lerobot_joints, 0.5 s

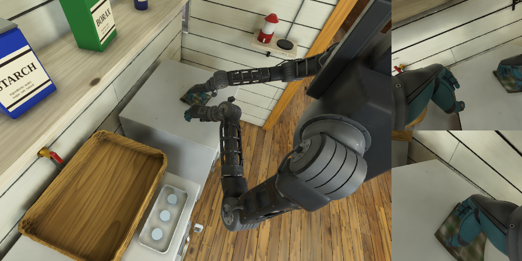R joints 27 36 -52 90 21 -50 37, 567 -179 29, 2 0 -100, 98 20 2, 60, tips 15 8 125, 22 85 126, 4 82 126, -13 83 123. L joints 8 15 -48 118 -21 -80 70, 455 15 149, 22 -21 -95, -95 -27 -17, 36, tips 15 -21 124, 21 -72 125, 4 -72 125, -12 -73 122. Torso joints 503. Base. Camera 188 552 860, 26 -53 -80, -83 -54 9
{"right_j1.pos": 27.2, "right_j2.pos": 35.9, "right_j3.pos": -51.6, "right_j4.pos": 89.7, "right_j5.pos": 21.1, "right_j6.pos": -50.0, "right_j7.pos": 37.4, "right_grip.pos": 63, "right_thumb_x.pos": 14.9, "right_thumb_y.pos": 8.4, "right_thumb_z.pos": 124.8, "right_index_x.pos": 21.7, "right_index_y.pos": 84.6, "right_index_z.pos": 126.1, "right_middle_x.pos": 4.0, "right_middle_y.pos": 82.3, "right_middle_z.pos": 126.3, "right_ring_x.pos": -13.0, "right_ring_y.pos": 83.5, "right_ring_z.pos": 122.7, "left_j1.pos": 7.7, "left_j2.pos": 15.0, "left_j3.pos": -48.0, "left_j4.pos": 118.3, "left_j5.pos": -21.0, "left_j6.pos": -80.0, "left_j7.pos": 69.7, "left_grip.pos": 37, "left_thumb_x.pos": 15.4, "left_thumb_y.pos": -21.4, "left_thumb_z.pos": 123.9, "left_index_x.pos": 21.0, "left_index_y.pos": -71.9, "left_index_z.pos": 125.2, "left_middle_x.pos": 4.1, "left_middle_y.pos": -72.3, "left_middle_z.pos": 124.9, "left_ring_x.pos": -12.4, "left_ring_y.pos": -73.0, "left_ring_z.pos": 121.7, "t1.pos": 503.0, "forward.pos": 0.0, "left.pos": 0.0, "turn_left.pos": 0.0}

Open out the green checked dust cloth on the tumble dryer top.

{"right_j1.pos": 26.6, "right_j2.pos": 34.7, "right_j3.pos": -50.3, "right_j4.pos": 90.0, "right_j5.pos": 17.9, "right_j6.pos": -53.2, "right_j7.pos": 41.7, "right_grip.pos": 68, "right_thumb_x.pos": 14.9, "right_thumb_y.pos": 5.8, "right_thumb_z.pos": 124.8, "right_index_x.pos": 21.4, "right_index_y.pos": 87.0, "right_index_z.pos": 124.9, "right_middle_x.pos": 4.2, "right_middle_y.pos": 87.4, "right_middle_z.pos": 125.8, "right_ring_x.pos": -12.7, "right_ring_y.pos": 88.0, "right_ring_z.pos": 121.4, "left_j1.pos": 7.7, "left_j2.pos": 15.0, "left_j3.pos": -48.0, "left_j4.pos": 118.3, "left_j5.pos": -21.0, "left_j6.pos": -80.0, "left_j7.pos": 69.7, "left_grip.pos": 38, "left_thumb_x.pos": 15.1, "left_thumb_y.pos": -21.0, "left_thumb_z.pos": 123.8, "left_index_x.pos": 21.0, "left_index_y.pos": -72.1, "left_index_z.pos": 125.3, "left_middle_x.pos": 4.1, "left_middle_y.pos": -72.1, "left_middle_z.pos": 124.9, "left_ring_x.pos": -12.5, "left_ring_y.pos": -73.6, "left_ring_z.pos": 121.7, "t1.pos": 503.0, "forward.pos": 0.1, "left.pos": 0.0, "turn_left.pos": 0.0}
